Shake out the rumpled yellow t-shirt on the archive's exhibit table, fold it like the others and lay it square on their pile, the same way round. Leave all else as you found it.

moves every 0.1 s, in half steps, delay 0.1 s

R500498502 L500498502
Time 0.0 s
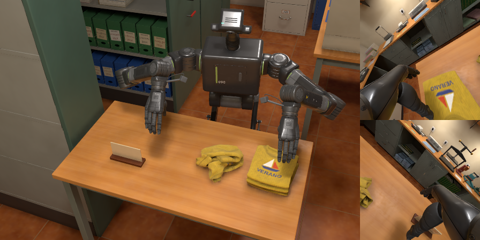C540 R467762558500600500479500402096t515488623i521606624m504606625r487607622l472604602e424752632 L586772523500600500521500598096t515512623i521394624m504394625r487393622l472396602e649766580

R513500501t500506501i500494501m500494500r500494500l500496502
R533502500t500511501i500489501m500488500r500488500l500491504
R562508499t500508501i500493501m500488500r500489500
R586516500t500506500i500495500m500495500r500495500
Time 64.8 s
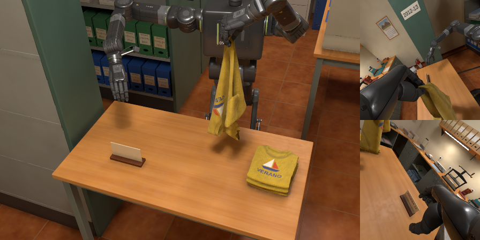C540 R425755600504598483522483404073t515503624i521591626m504591626r488591622l473593608e420701708 L535668555490598519598513485000t516458624i522446627m504453625r488453622l472451609e598674586

hold
hold
hold
hold
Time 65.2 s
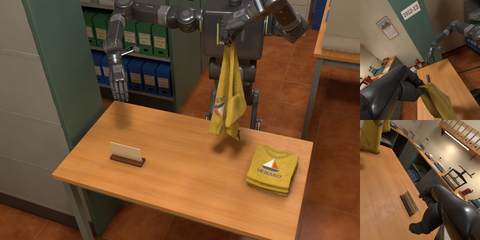C540 R425755600504598483522483404073t515503624i521591626m504591626r488591622l473593608e420701708 L535668555490598519598513485000t516458624i522446627m504453625r488453622l472451609e598674586

hold
hold
hold
hold
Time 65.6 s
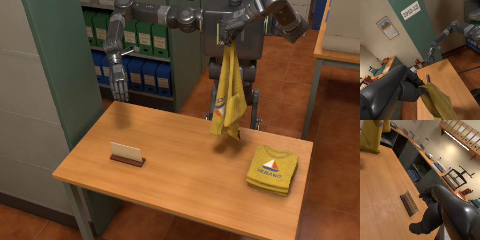C540 R425755600504598483522483404073t515503624i521591626m504591626r488591622l473593608e420701708 L535668555490598519598513485000t516458624i522446627m504453625r488453622l472451609e598674586

hold
hold
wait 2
Le509490504
Le514484505
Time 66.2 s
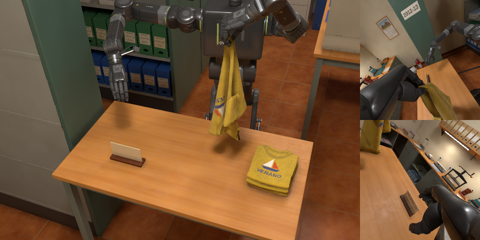C540 R425755600504598483522483404073t515503624i521591626m504591626r488591622l473593608e420701708 L535668555490598519598513485000t516458624i522446627m504453625r488453622l472451609e598673586

L504498501e514482507
L502502501e512486505
L500512500500502500500e511496503
L496526499
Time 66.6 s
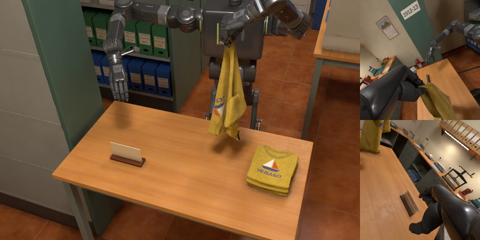C540 R425755600504598483522483404073t515503624i521591626m504591626r488591622l473593608e420701708 L535668555490598519598513485000t516458624i522446627m504453625r488453622l472451609e601671587

L488546495498504499500
L484562492495506497500
L482574492495508497500
L482578494497506497500
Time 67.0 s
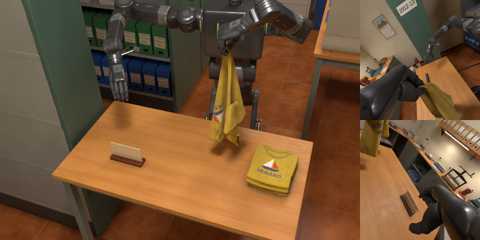C540 R425755600504598483522483404073t515503624i521591626m504591626r488591622l473593608e420701708 L531680553492598517597511481000t516458624i522446627m504453625r488453622l472451609e603677584

L483580496497506497500e509542486
L483580498495506497500
L484582500495506495500
L486582501493506496500
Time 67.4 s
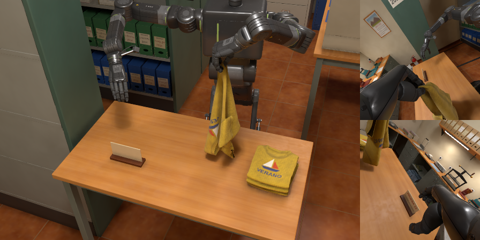C540 R425755600504598483522483404073t515503624i521591626m504591626r488591622l473593608e420701708 L527696552496599515597508476000t516458624i522446627m504453625r488453622l472451609e604686581

L486582501493506496500
L488582501493506496500
L488582501494506493500
L486582503494506493500
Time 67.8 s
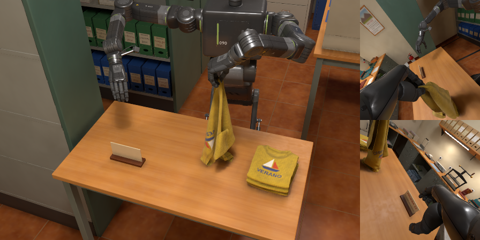C540 R425755600504598483522483404073t515503624i521591626m504591626r488591622l473593608e420701708 L525713552500599511596503472000t516458624i522446627m504453625r488453622l472451609e605694579

L483582506493504496500
L482580509494504499500
L482580511
L481578513496502501500e497538497
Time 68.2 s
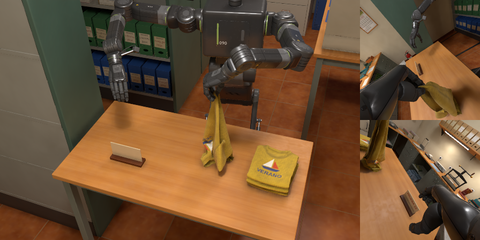C540 R424755600504598483522483404073t515503624i521591626m504591626r488591622l473593608e420701708 L521727553502600507595500470000t516458624i522446627m504453625r488453622l472451609e605701578

L477578516496502501500e500534500
L476576518495504503500
L475580523
L473578523497502503500
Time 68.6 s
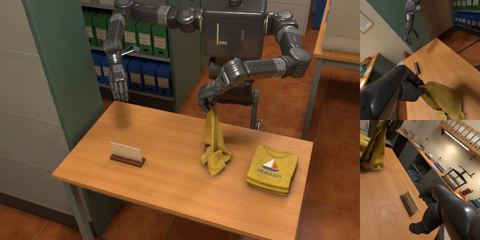C540 R425755600504598483522482404073t515503624i521591626m504591626r488591622l473593608e420701708 L515745556501600504595500468000t516458624i522446627m504453625r488453622l472451609e604711578

L473576525496502501500
L471574526494502501500
L470574528494504501500
L467572526
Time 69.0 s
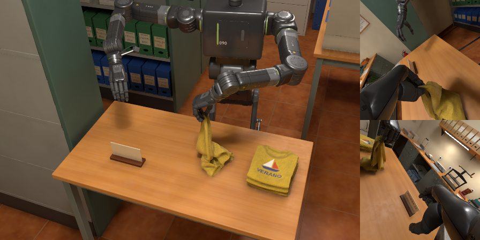C540 R425755600504598483522483404073t515503624i521591626m504591626r488591622l473593608e420701708 L509760561501600501594500466000t516458624i522446627m504453625r488453622l472451609e602719579

L467570526496502501500e473530507
L466570529496502501500e471526507
L464568531498502499500
L462566532497502497500
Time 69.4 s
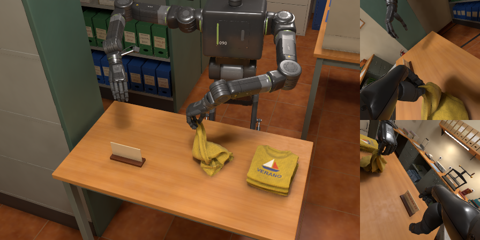C540 R425755600504598483522483404073t515503624i521591626m504591626r488591622l473593608e420701708 L503772565501600500594499465000t516458624i522446627m504453625r488453622l472451609e598724580

L461564534497502497500
L459564537497502497500
L458562539499502496500
L456560539497502495500
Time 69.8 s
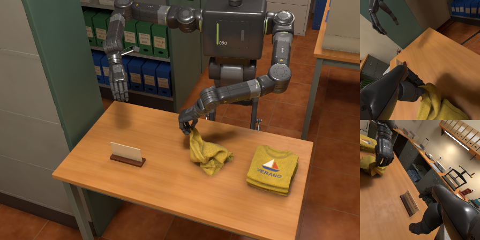C540 R425755600504598483522483404073t515503624i521591626m504591626r488591622l473593608e420701708 L495785572504600498593496464000t516458624i522446627m504453625r488453622l472451609e590730583

L455560542497502495500
L452558540497502497500
L450556541497502495500
L448554539496502493500
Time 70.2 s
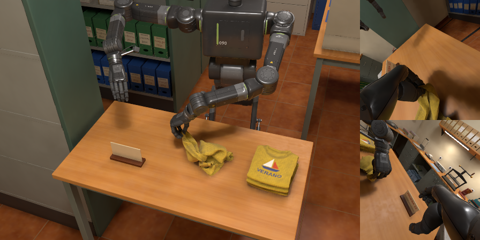C540 R425755600504598483522483404073t515503624i521591626m504591626r488591622l473593608e420701708 L485799580508600497592491463000t516458624i522446627m504453625r488453622l472451609e576736590

L449548537496500491500
L453544536496500491500e422500550
L463532527494500491500e432490543
L474520519e446488534
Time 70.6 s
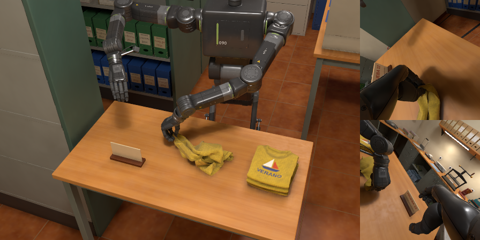C540 R424755600504598483522482404073t515503624i521591626m504591626r488591622l473593608e420701708 L475808587515599494591484462000t516458624i522446627m504453625r488453622l472451609e561737599

L488508509e469496518
L497500505500500500500
L502498501
hold
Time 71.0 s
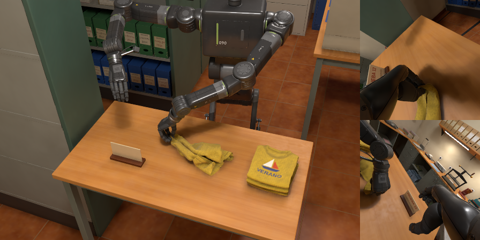C540 R425755600504598483522483404073t515503624i521591626m504591626r488591622l473593608e420701708 L473809588516598493591483463000t516458624i522446627m504453625r488453622l472451609e558736601

hold
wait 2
Lt504463478i496526488m501508494r499496500l499497501
Lt501488494i499505497m499490500r499485502l497487502
Lt499517500i499484500m499477501r499475501l499475501
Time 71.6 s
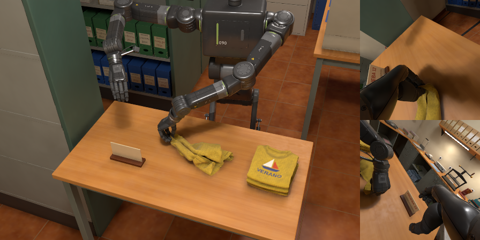C540 R425755600504598483522482404073t515503624i521591626m504591626r488591622l473593608e420701708 L473809588516599493591483463000t516458624i522446627m504453625r488452622l472451609e558736601

Lt499526501i499479500m500475501r499474500l501474499
Lt499531500i498478498m500481499r501484499l502483498
Lt499517500i499487498m500488499r501492499l502491498
Lt500505500i500496499m500494500r501497499
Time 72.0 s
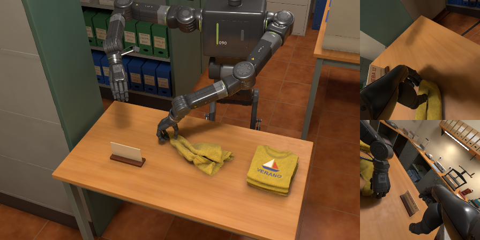C540 R425755600504598483522482404073t515503624i521591626m504591626r488591622l473593608e420701708 L473809588516599493591483463037t515480625i521426627m504428626r486425623l472424610e558736601

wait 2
Lt500499500
hold
L502496501t500501500i500499500m500498500r500498500l500498500
L502482501t500502500i500498500m500497500r500497500l500497500
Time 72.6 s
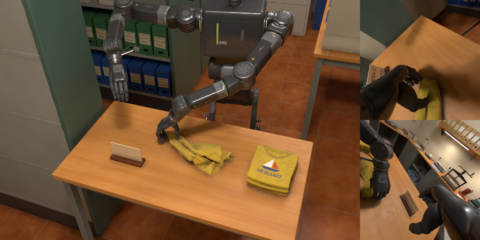C540 R425755600504598483522482404073t515503624i521591626m504591626r488591622l473593608e420701708 L473809588516599493591483463047t515484624i521422626m504422625r487422622l473420609e558736601

L504464499500498502500e509494487
L505440497500496502500
L505422497501494504500t500501500
L509416496501492506500
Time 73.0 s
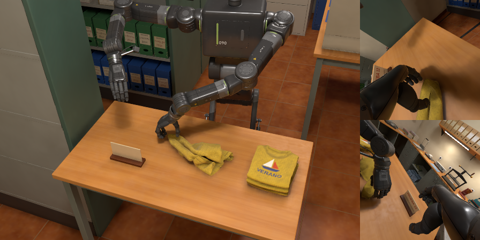C540 R425755600504598483522482404073t515503624i521591626m504591626r488591622l473593608e420701708 L474802588515599494592484464051t515486624i521420626m504420625r487419622l473417609e562733596

L514420497501490506500
L529428491502484508500
L546434485502478508500
L571440479502474510500e593470449
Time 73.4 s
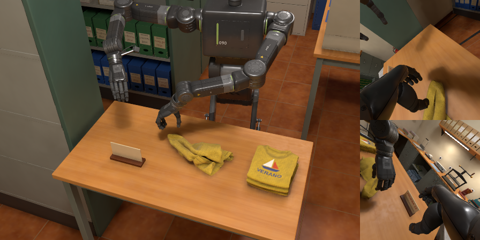C540 R425755600504598483522482404073t515503624i521591626m504591626r488591622l473593608e420701708 L476788587512599495595487470052t515486624i521420626m504419625r487419622l473417609e569728591

L587444475502474510500e604466452
L600450472502474508500e618474461
L606456472502474508500e617482472
L608464472502474508500e619486481
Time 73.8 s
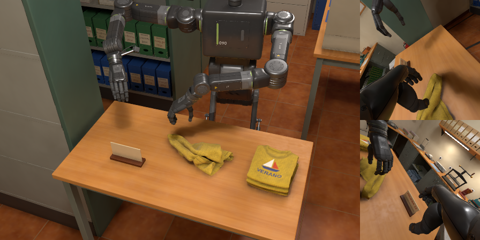C540 R425755600504598483522482404073t515503624i521591626m504591626r488591622l473593608e420701708 L491778582506600498599494487052t515487624i521420626m504419625r487419622l473417609e589723581

L605472475502476508500e617488492
L602478477502474508500e614492501
L596484481500472510500e607496509
L594490481500470510500
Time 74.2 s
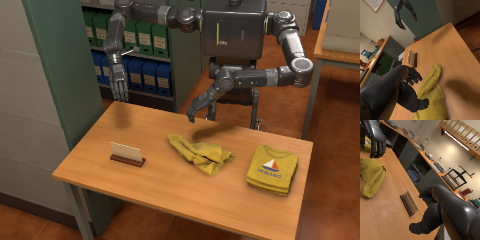C540 R425754600504598483522482404073t515503624i521591626m504591626r488591622l473593608e420701708 L511772577500600499600500504052t515487624i521420626m504419625r487419622l473417609e613721579

L594492481498470509500
L596492481498470509500
L594494481498470509500
L598494480496470509500
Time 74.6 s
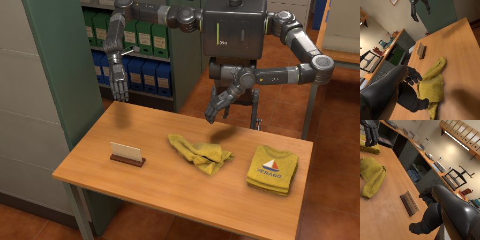C540 R425755600504598483522482404073t515503624i521591626m504591626r488591622l473593608e420701708 L531770572493600497596508527052t515487624i521420626m504419625r487419622l473417609e639722586

L598494480496470509500
L595496483498472509500
L590498482498474509500e579494555
L572498485498478507500
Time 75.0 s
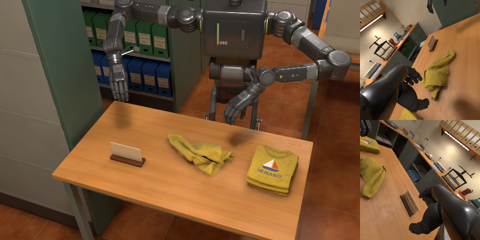C540 R425755600504598483522482404073t515503624i521591626m504591626r488591622l473593608e420701708 L547769569488599493589514543052t515487624i521420626m504419625r487419622l473417609e653722593

L555500489499484504500
L530500495
L512500497500496500500
hold
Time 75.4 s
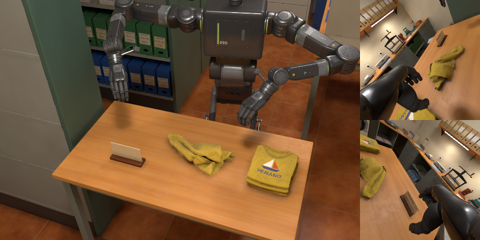C540 R425755600504598483522482404073t515503624i521591626m504591626r488591622l473593608e420701708 L558769567485598491583517553052t515487624i521420626m504419625r487419622l473417609e662721601

L500498500500500500500
L502498500
hold
hold
hold
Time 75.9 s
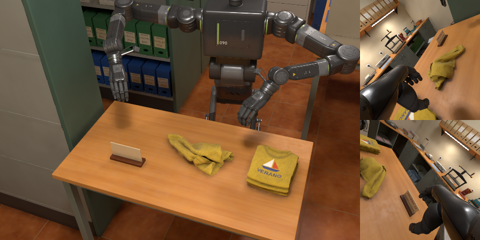C540 R425755600504598483522482404073t515503624i521591626m504591626r488591622l473593608e420701708 L558769567485598490583517553052t515487624i521420626m504419625r487419622l473417609e662721601

hold
L500500498
hold
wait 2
R514506499t500506500i500497500m500495500r500495500l500495501 L495504503500498500500
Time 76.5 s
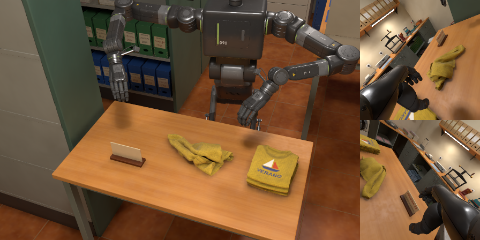C540 R425755600504598483522482404073t515503624i521591626m504591626r488591622l473593608e420701708 L558769567485598490583517553052t515487624i521420626m504419625r487419622l473417609e662721601

R527514500500498500500i500491500m500490500r500490500l500490501 L486508510499494502500
R548530501500496500500t500506500i500490500m500495500r500495500l500495501 L473516517497490503500
R560538500500494500500t500505500i500497499m500495499r500495500l500498499 L466522521497488503500
R572548501500494500500t500505500i500497499r500497500l499499499 L458528523497486505500
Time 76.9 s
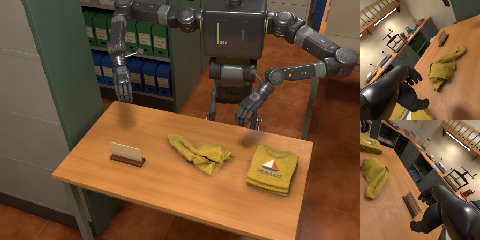C540 R431759600504598483523482404059t515509624i521582626m504583626r488584622l473585610e420701707 L554771569485598489580519557052t515487624i521420626m504419625r487419622l473417609e660724600

R574552501500494500500i500498500m500498500 L456532523495484505500
R574558501500494500500t501514499i500491500m500496500 L454536523495482505500
R574560499500494500500t500503500i500498500m500499500 L454538523495482505500e450560489
R569560498500492500500t500498500i500501500 L456540521495484505500e449556494
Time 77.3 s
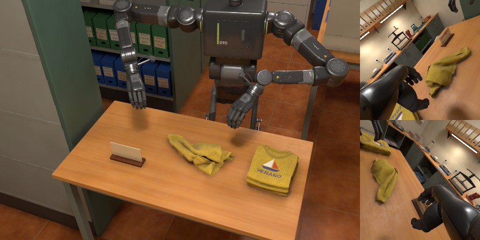C540 R444769601505598483527483405045t515518624i521577625m504580625r488581622l472583609e419703704 L545778573483597484573523565052t515487624i521420626m504419625r487419622l473417609e652734597

R569560498500492500500 L458542521495484505500e448558498
R567562498500492500500 L457546519493484506500e450562504
R565564497500492500500t500499500 L459550518494486508500
R561564498500490500500 L461552518492488508500
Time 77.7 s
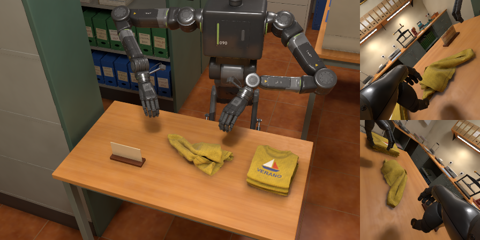C540 R459783600506599484533483407052t515513624i521580625m504580625r488581622l472583609e417711696 L535788577481596478564529572052t515487624i521420626m504419625r487419622l473417609e640749597

R555560497500490500500 L466550514493488506500
R543550498500492500500 L474540510493490504500
R531536499 L481528507495492503500
R516518500500498500500 L491516504
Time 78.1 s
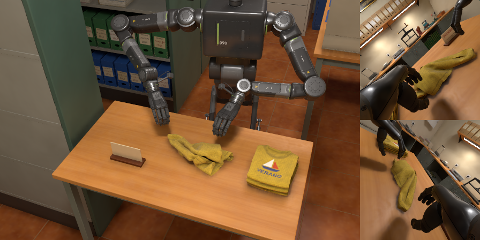C540 R467794600507599484538483409052t515513624i521580625m504580625r488581622l472583609e417718689 L529796579480594473558534574052t515487624i521420626m504419625r487419622l473417609e633758601

hold
R502498500
L502498500
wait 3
R500498498
hold
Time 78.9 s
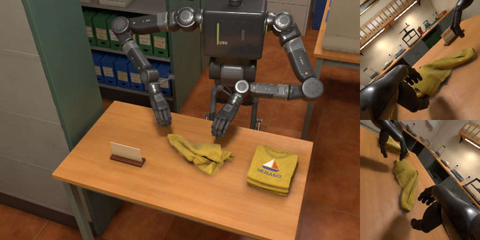C540 R468795600507599484538483409052t515513624i521580625m504580625r488581622l472583609e417718689 L529797579480594472557534575052t515487624i521420626m504419625r487419622l473417609e632759601

hold
hold
R505508497t500503500i500497500m500498500r500497500l500495500 L500506498499496502500t500497500i500503500m500503500r500503500l500504500
R508518492500498500500t500505500i500495500m500495500r500495500l500493500 L497514495495492503500t500495500i500505500m500505500r500505500l500506500
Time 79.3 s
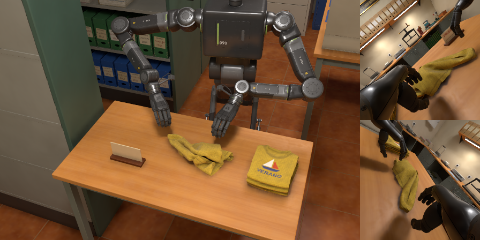C540 R468795599507598484538483409051t515514624i521579625m504580625r488580622l472582609e417719688 L529797579479594472556535575051t515486624i521421626m504420625r487419622l473418609e632759601

R511532485500496500500r500495500 L494526493491488506500t500495500i500505500m500505500r500505500
R512540481500494500500t500504500i500496500m500496500r500496500 L493532489488486509500i500502500m500501500r500504500
R514544480t500505500m500499500 L492536492486484510500t501484497i499508498m500504499e479534526
R516542480500496500500t501516497i500492498m500497499 L492534492484484510500t500498500i500503500m500501500
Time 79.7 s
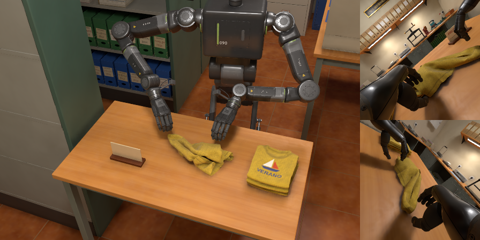C540 R469801597508599485540483410041t515519624i521574625m504575625r488575622l472576609e418723685 L527802577478591465549542577042t515481624i521425626m504424625r487425622l473423609e630763604

R512536483500496502500t500501500i500499500m500500501 L492528494487486507500t500489498i500507499m500505499
R509526487i500502501m500499501e505514476 L494522493491490506500t499507501i500496501m500500501
R506514492498498500500i500504501e503506485 L497512497495494503500
Re501502496 Lm500498500
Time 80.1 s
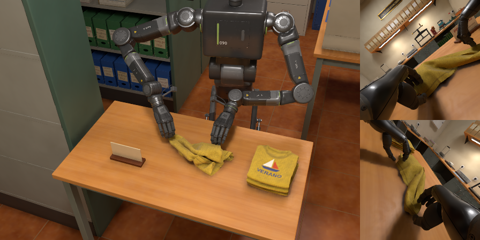C540 R471808594507599485542483411037t515521624i521573626m504574626r488575622l472576609e419728679 L525807576477587456540550577035t515477624i521427625m504427626r487425622l473423609e626769609

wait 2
L502498500
hold
L502500500
L502504500
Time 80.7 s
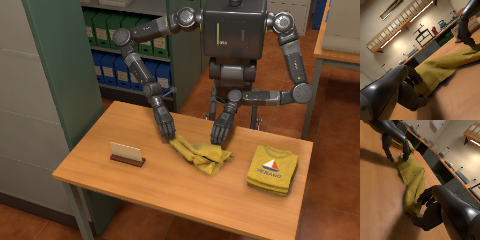C540 R472808593508598484543482411038t515521624i521574625m504574626r488575622l472576609e419729679 L525808576477587455540550577040t515480624i521426626m504426625r487425622l473423609e626769609

L502508500
L502508500
L502508501
L502508501
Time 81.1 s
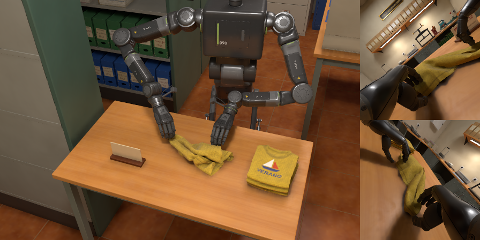C540 R472808593508598484543482411038t515521624i521574625m504574626r488575622l472576609e419729679 L525809576477587455540550577040t515480624i521426626m504426625r487425622l473423609e626770610

L500508500
L500508500
L502508500
L502508500
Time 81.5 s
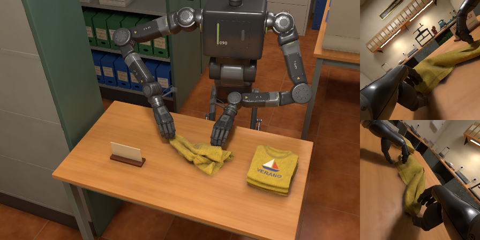C540 R472808593508598484543482411038t515521624i521574625m504574626r488575622l472576609e419729679 L525811576477586455540550577039t515480624i521426626m504426625r487425622l473423609e625771611

L502498500
hold
hold
hold
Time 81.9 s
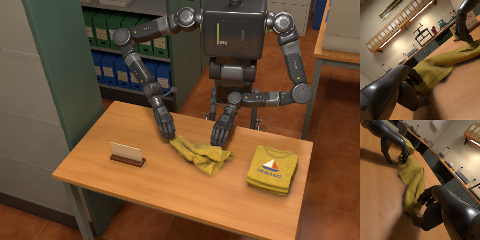C540 R472808593508598484543482411038t515521624i521574625m504574626r488575622l472576609e419729679 L525811576477587455540550577039t515480624i521426626m504426625r487425622l473423609e625771611

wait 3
R502502500
R502506500
R502508500
R502508500
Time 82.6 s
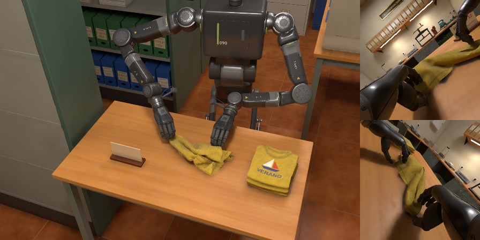C540 R472810593508598484543482411038t515521624i521574625m504574626r488575622l472576609e419729679 L525811576477587455540550577040t515480624i521426626m504426625r487425622l473423609e625771611

R502508500
R502508500
R502508501
R502508501
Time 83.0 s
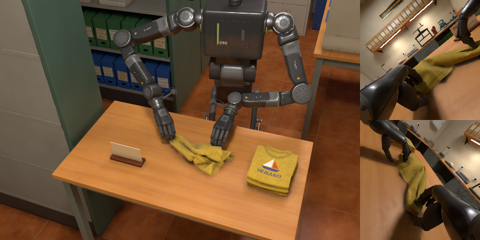C540 R472811593508598484543482411038t515521624i521574625m504574626r488575622l472576609e419730679 L525811576477587455540550577040t515480624i521426626m504426625r487425622l473423609e625771611

R502508501
R502508500
R502508500
R502508500
